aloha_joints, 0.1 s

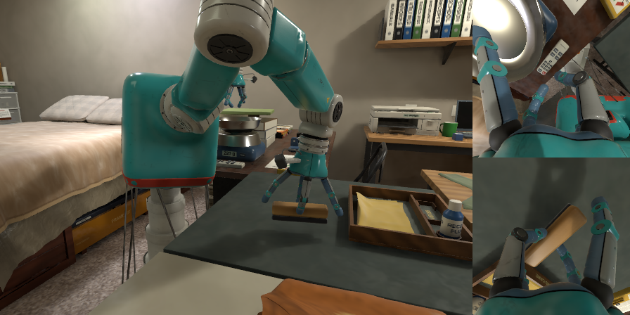R joints 50 119 -61 138 107 -67 -29, 243 -429 844, -13 7 -99, 49 87 0, 24, tips 0 -18 123, 77 0 122, 0 20 123, -85 0 118. L joints 94 76 -52 125 -61 104 33, 336 248 1026, 0 0 -100, 73 -69 0, 18, tips 0 16 123, 94 0 110, 0 -16 123, -93 0 111. Torso joints 331. Base. Camera -96 -948 1095, 33 91 -23, 94 -34 0
[1.649, 1.330, -0.908, 2.187, -1.064, 1.807, 0.569, 0.14, 0.000, 0.016, 0.123, 0.094, 0.000, 0.110, 0.000, -0.016, 0.123, -0.093, 0.000, 0.111, 0.866, 2.084, -1.066, 2.404, 1.871, -1.171, -0.511, 0.19, 0.000, -0.018, 0.123, 0.077, 0.000, 0.122, 0.000, 0.020, 0.123, -0.085, 0.000, 0.118, 0.331, 0.000, 0.000, 0.000]

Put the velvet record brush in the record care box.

[1.649, 1.330, -0.907, 2.188, -1.064, 1.807, 0.569, 0.15, 0.000, 0.016, 0.123, 0.097, 0.000, 0.108, 0.000, -0.016, 0.123, -0.096, 0.000, 0.108, 0.889, 2.101, -1.043, 2.385, 1.927, -1.200, -0.508, 0.08, 0.000, -0.002, 0.114, 0.076, 0.000, 0.122, 0.000, -0.003, 0.111, -0.085, 0.000, 0.118, 0.331, 0.000, 0.000, 0.000]
